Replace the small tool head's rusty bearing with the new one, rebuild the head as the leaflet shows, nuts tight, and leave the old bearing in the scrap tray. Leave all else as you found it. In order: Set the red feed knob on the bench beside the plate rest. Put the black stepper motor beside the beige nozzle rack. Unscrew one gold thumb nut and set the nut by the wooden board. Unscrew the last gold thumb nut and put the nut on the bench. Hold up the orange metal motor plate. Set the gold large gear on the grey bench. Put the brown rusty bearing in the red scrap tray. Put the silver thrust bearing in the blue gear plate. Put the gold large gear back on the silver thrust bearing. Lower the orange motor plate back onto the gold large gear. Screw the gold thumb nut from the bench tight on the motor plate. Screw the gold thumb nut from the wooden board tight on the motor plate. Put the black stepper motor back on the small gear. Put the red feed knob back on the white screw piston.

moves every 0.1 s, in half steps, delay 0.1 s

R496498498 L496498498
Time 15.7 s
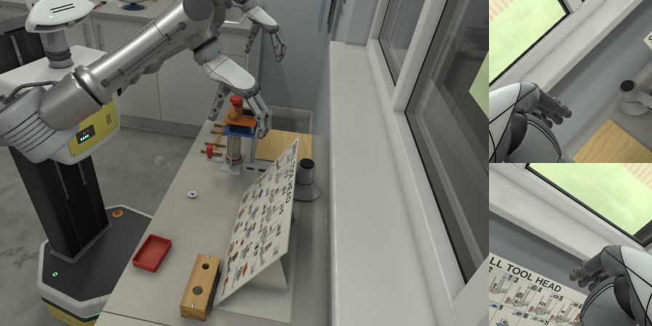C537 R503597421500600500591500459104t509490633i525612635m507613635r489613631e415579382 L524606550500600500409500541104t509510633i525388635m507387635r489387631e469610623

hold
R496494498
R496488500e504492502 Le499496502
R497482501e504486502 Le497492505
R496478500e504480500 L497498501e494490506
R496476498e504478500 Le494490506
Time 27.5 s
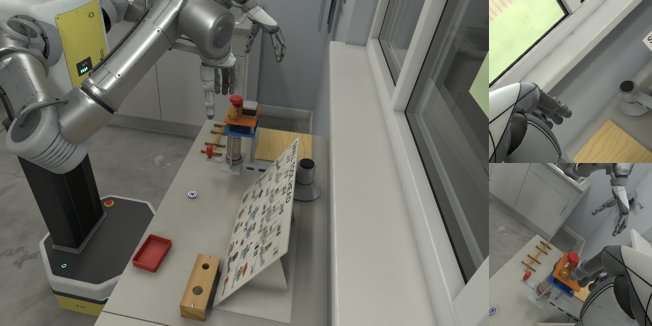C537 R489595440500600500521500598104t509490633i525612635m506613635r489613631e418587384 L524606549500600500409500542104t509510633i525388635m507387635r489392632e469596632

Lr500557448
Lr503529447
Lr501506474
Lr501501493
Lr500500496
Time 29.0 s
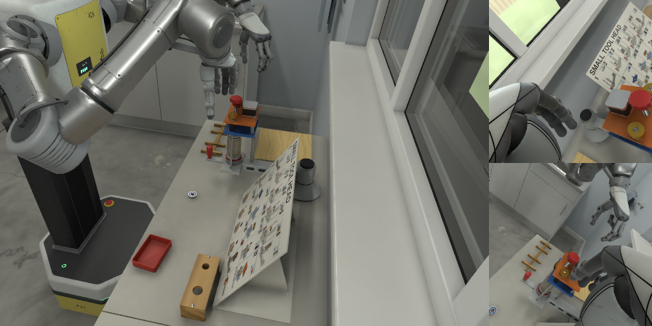C537 R489595440500600500520500598104t509490633i525612635m506613635r489613631e418587384 L514605523500600500431500573057t513485634i526411635m506413635r489457572e476597619

L466494423500534500500t500497500i500503500r500500499
L464496422497534501500t501483498i499509499m500509498r500500497
L467496426497534501500t500499500i500501500m500501500r500499500
L470498429498532499500r500500501
L475502446498526499500
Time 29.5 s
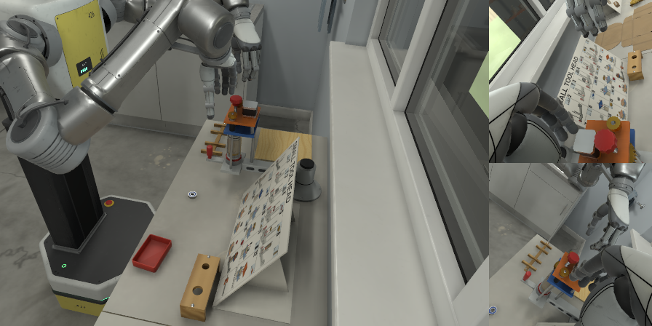C537 R489595440500600500520500598104t509490633i525612635m506613635r489613631e418587384 L505604503500600500457500590043t514477634i525418635m506418635r489456570e482596604

L485510469498518499500
L494512490498512499500
Lt500501500
R498498504
hold
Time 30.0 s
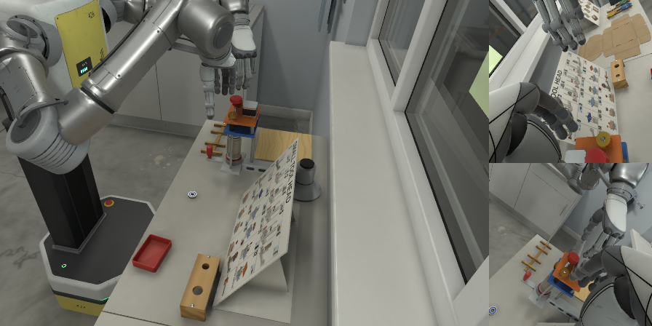C537 R489595440500600500520500598104t509490633i525612635m506613635r489613631e418587384 L503607496501600500469500595051t513483634i526415636m506416635r489457571e483597597

hold
hold
hold
L495498504
L494496506
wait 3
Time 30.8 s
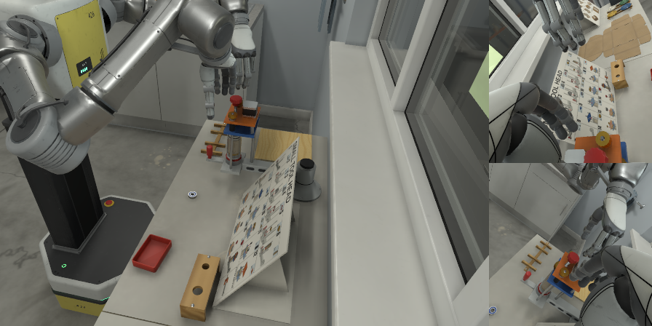C537 R489595440500600500521500598104t509490633i525612635m506613635r489613631e418587384 L503606497501600500469500595051t513483634i526415636m506416635r489457571e483597598

L497512501
L496526498
L496536498501500503500
L496540500
L496542500
L497540501
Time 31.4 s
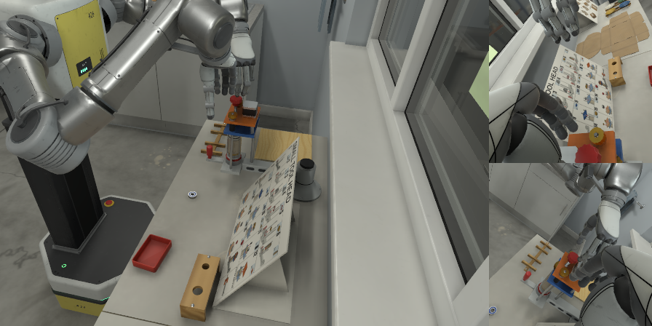C537 R489595440500600500521500598104t509490633i525612635m506613635r489613631e418587384 L502613496499600500469499595051t513483634i526415636m506416635r489457571e482601598

L498534504
L498526504
L498514504
L497504501
hold
